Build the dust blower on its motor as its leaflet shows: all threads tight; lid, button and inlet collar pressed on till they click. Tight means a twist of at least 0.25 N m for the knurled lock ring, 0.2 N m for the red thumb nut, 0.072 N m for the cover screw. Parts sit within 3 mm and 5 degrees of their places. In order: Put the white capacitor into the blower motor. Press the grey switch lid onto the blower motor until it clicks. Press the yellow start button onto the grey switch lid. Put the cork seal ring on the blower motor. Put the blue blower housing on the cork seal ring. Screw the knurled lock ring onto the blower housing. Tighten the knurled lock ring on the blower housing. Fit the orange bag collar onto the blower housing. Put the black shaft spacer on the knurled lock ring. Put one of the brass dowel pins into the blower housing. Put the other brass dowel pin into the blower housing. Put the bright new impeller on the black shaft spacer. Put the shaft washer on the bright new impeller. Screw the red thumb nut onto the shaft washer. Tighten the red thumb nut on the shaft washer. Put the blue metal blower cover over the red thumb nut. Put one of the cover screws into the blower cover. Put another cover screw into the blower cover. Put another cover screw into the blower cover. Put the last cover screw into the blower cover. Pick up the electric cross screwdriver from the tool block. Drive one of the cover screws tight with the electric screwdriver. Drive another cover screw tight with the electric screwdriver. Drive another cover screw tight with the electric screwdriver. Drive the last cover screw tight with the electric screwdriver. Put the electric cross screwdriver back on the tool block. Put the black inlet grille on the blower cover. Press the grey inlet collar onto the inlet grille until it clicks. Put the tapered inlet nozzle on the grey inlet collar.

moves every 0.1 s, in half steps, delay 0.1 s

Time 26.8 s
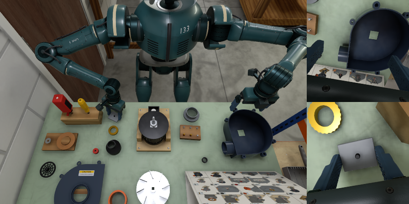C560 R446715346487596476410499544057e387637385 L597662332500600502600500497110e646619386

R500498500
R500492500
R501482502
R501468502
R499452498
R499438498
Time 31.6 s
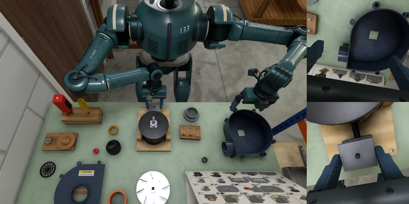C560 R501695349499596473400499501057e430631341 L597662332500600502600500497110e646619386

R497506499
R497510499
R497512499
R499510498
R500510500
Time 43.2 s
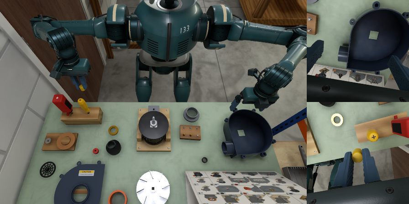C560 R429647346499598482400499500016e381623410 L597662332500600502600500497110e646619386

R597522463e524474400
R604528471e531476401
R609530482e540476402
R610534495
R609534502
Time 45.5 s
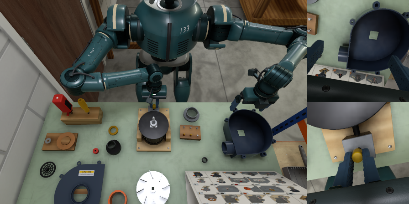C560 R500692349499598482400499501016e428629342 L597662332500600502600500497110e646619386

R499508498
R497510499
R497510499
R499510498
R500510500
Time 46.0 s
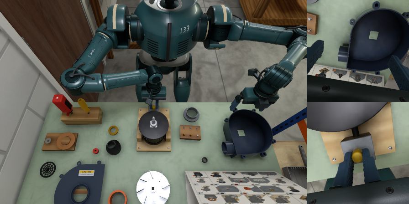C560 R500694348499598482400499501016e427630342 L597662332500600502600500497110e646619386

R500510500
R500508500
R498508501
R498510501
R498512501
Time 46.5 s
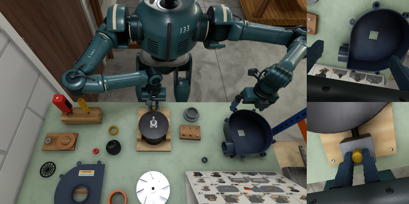C560 R500696348499598482400499500016e427631342 L597662332500600502600500497110e646619386

R497512499
R499514498
R499500498
hold
hold
hold
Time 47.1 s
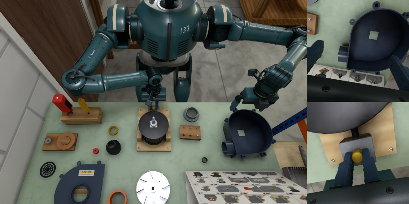C560 R500696348499598482400499500016e427631342 L597662332500600502600500497110e646619386

hold
hold
R497500499500500500515
R497500499500500500512
R500500500
hold
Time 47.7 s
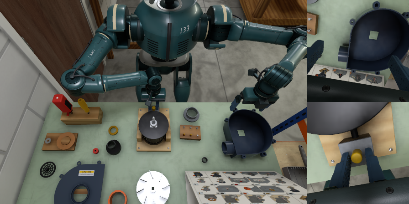C560 R500696348499598482400499500029e427631343 L597662332500600502600500497110e646619386

R500498500
R500492500
R502482499
R502472499
R495460498
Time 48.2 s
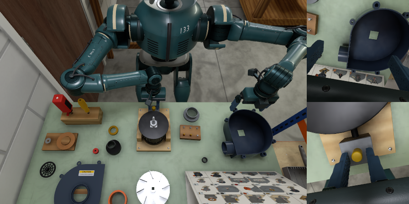C560 R500694348499598482400499501028e427630342 L597662332500600502600500497110e646619386

R483452497
R468452493500500500540
R452456483500500500540
R432462472500500500540
R412470468500500500540
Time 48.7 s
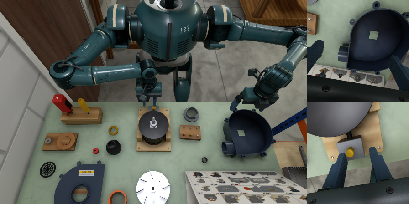C560 R491681345500598482400500500047e413622350 L597662332500600502600500497110e646619386

R401482467498500501540
R399498468499500503540
R394508464501500502537
R392516458
R392520458500504500500
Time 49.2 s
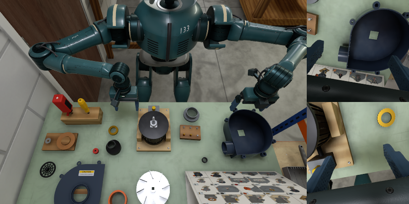C560 R466679337499598482400499500088e394623370 L597662332500600502600500497110e646619386

R394522459502508499500e466504573
R398520462504512500500
R395518465504516500500
R393522466506522499500
R395524461508526498500
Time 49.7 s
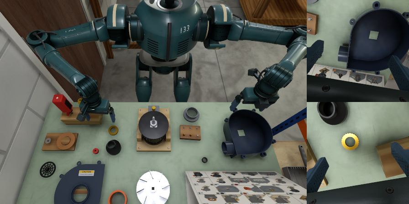C560 R436684326499599485400500509107e384625389 L597662332500600502600500497110e646619386

R394526459508528498500
R397526464509528500500
R402530471509528500500
R408534473508526498500
R417542475508524498500
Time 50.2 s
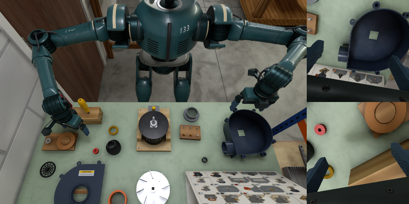C560 R407692316498600494406500535107e384627391 L597662332500600502600500497110e646619386

R434552478506520499500e510506469
R452556483504514500500
R467552487501508502500
R482550495500504500500
R494544501500502500500
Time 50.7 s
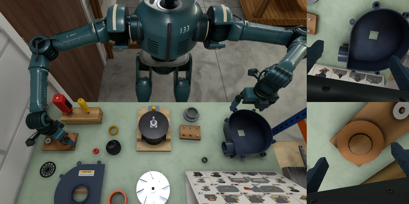C560 R390706311499600500413499549107e386629384 L597662332500600502600500497110e646619386

R498532501
R500518500
R501508502
hold
hold
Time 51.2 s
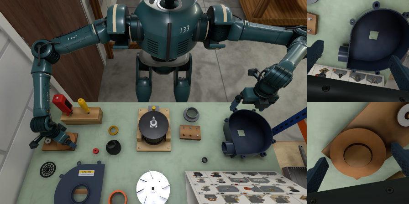C560 R389713311499600500413499550107e387632383 L597662332500600502600500497110e646619386

hold
R500500500500500500470
hold
hold
hold
hold
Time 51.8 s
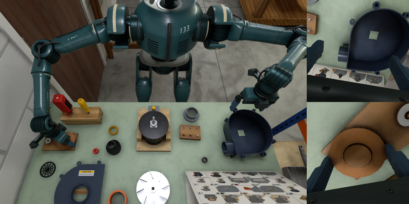C560 R389713312499600500413499550087e387632383 L597662332500600502600500497110e646619386

hold
R502498499 L500502500500496500460
R501494497 L499504503500490500460
R501488497 L500508504500482500460
R502482499 L500512504500468500460
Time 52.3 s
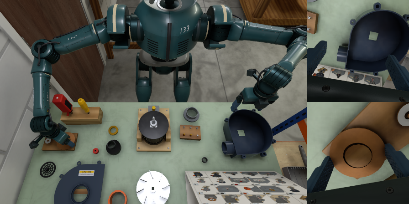C560 R389712311499600500413499550086e387632383 L597662332500600502600500502096e646619386

R504474500 L503518505500456500460
R512466501 L503522507500446500460
R528460502 L502524510500440500460
R548458504 L501526513500438500466
R567454506 L503526512500438500500
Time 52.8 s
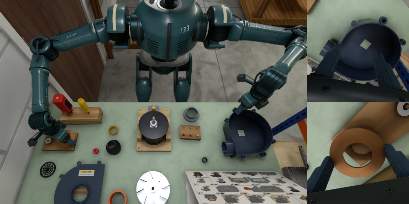C560 R394704311499600500413499550086e386629385 L597668335499600502588500548051e647621388

R585452506 L502526510500436500500
R598450507 L502526510500436500500
R605448508e508484479 L502526510500434500500
R604448509e512482474 L500524509500434500500
R600450510e516482468 L500524509500434500500
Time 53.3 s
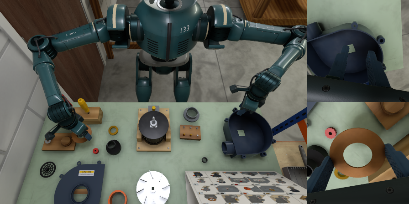C560 R420690313498600499413499550086e387626382 L597675337498600501543500590030e648623391

R599450509 L501526511500434500500
R599448509 L503524512500434500500
R601448508 L503524512498436501500
R606446505 L502526510498436501500
R607448507e549470439 L504528509500436500500
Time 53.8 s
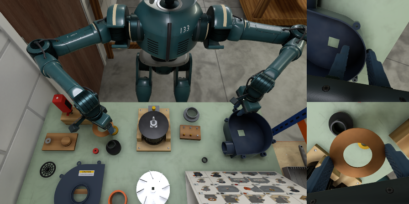C560 R448675315499600500413499550086e393621371 L596682340498600499481500598030e649625394

R605450506 L502528510500438500500
R604450509 L502530508500444500500
R608452513 L501536506500456500500
R609454515 L500544504500468500500
R606456514e577466453 L501552502500482500500e498500492
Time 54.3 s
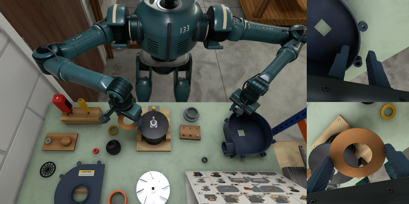C560 R477661318498600500413499550086e409613355 L597692341499600499436500577030e649626396

R595468508e572470461 L502558499500492500500
R580490505 L502560499
R558512501 L501558502
R536530501 L500548500
R516544501 L500534500
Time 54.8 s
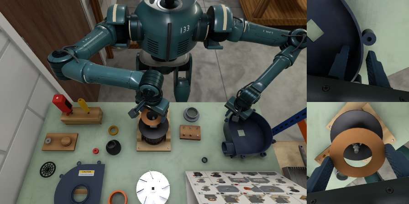C560 R499658320499600500413499550086e427608344 L597707341499600499431500572030e648628392

R504556503 L502522499
R498558501 L503512501
R497550499
R497538499
R497526499
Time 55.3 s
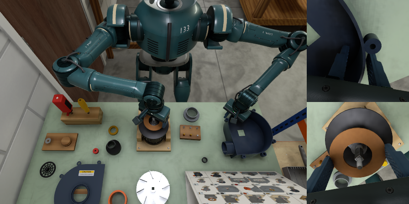C560 R500672320499600500413499550086e428615342 L597712341499600499431500573030e648629391

R497514499
hold
R500500500
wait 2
R500500500
R500502500
R499506503
R499512503
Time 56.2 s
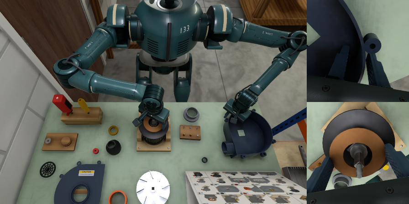C560 R500675320499600500413499550086e428617342 L597712341499600499431500573030e648629391

R499512503
R498510501
R499510498
R500512500
R500512500
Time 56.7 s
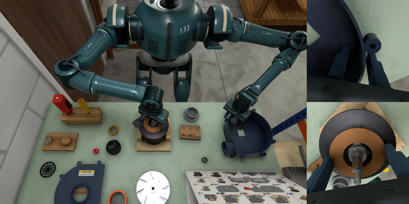C560 R499678320499600500413499550086e428618342 L597712341499600499431500573030e648629391

R500510500
R500510500
R498510501
R498510501
R500508500
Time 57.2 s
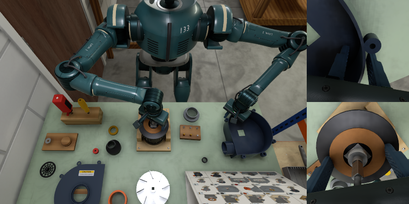C560 R499681320499600500413499550086e428620342 L597712341499600499431500573030e648629391

R500500500
hold
hold
hold
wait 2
R500500500500500500514 L497500504
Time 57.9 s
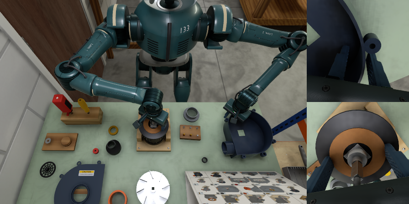C560 R499681320499600500413499550086e427620342 L597712341499600499431500573030e648629391

R500500500500500500512 L496500506
L497500504500498500500
L498500501500498500470
L500500500
hold
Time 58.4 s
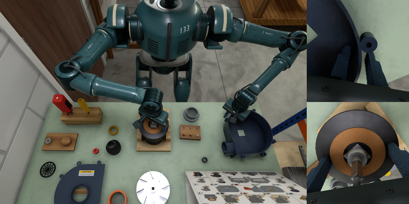C560 R499681320499600500413499550098e427620342 L597712342499600499431500572022e648629391

hold
hold
hold
hold
R500498500
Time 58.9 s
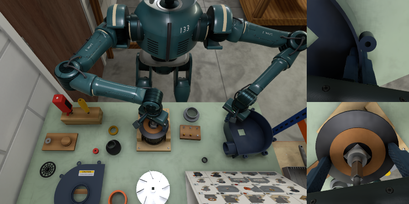C560 R499681320499600500413499550098e427620342 L597712342499600498431500573003e648629391

R501494502 L501498502
R501488502 L500494500
R498484501 L500490500
R493482494 L493484499
R485482487500500500470 L486478498
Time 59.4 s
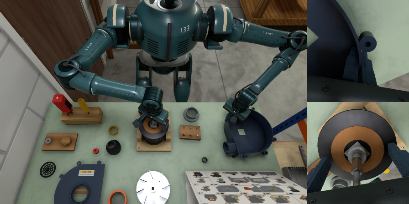C560 R499678320499600500413499550098e427619342 L597711342498600500431499572003e648629391

R471488472 L471468496
R456496459 L458460495494502496500
R439504449 L443448496
R425512445 L433444494
R414522448 L430448497
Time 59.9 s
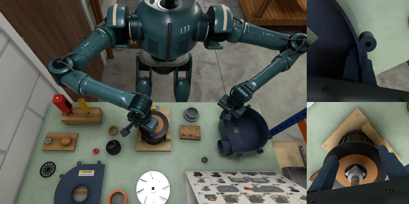C560 R487677310499600500413499550068e422619345 L585701342497600500431498572003e646628386

R408528455 L432450501496504497500
R400530470 L432450501e472484440
R394530486 L430450497e466482437
R393530502e467506524 L428450497495502498500e458478434
R395530516e440510555 L424448498e451476433
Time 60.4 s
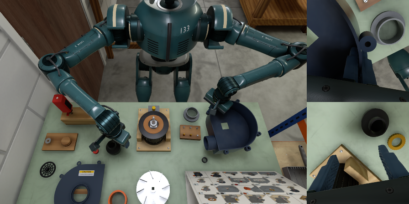C560 R460684301499600500413499550068e408623354 L566688342497600501431497573003e639626370

R400530532e439512568 L426450497e444476433
R408530539 L428452497e440474438
R425528538 L429450496495504498500e440470444
R442528536 L432448497e434468449
R461524525 L436448499496502495500e434468454
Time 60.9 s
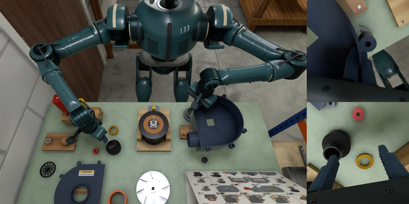C560 R435693310499600500413499550068e393625371 L545675342497600501433497574003e624619353

R477520513 L436448499e437468459
R491514504 L431448499495502498500e432466464
R496508502 L427446499e425460467
L427446499e423460472
L429450496495502498500e424466479
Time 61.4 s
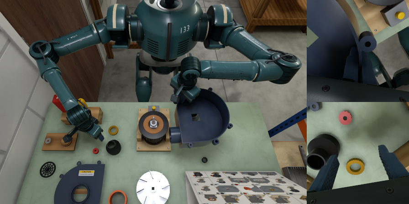C560 R431697313499600500413499550068e391627375 L526662342497600501433498575003e605611342

L429454496e422466484
L426456497495502498500e422464488
R500500500 L421464497
L419472496
L420480498495502498500
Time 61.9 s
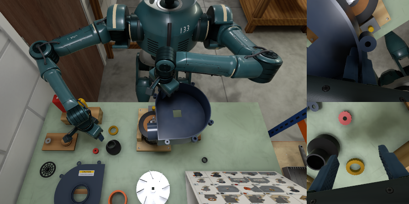C560 R431697313499600500413499550068e391627375 L505652341497600501434498575003e584604338

L424486498
L434494496
L444500493
L462506494
L479508497
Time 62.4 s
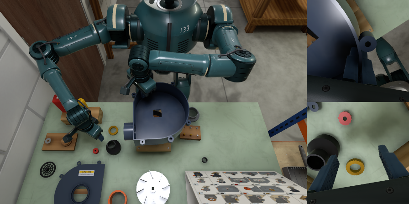C560 R431697313499600500413499550068e391627375 L486651341497600501435497576003e564602338

L493506499
L499504498
L502500499493502494500
hold
L500494500493500494500
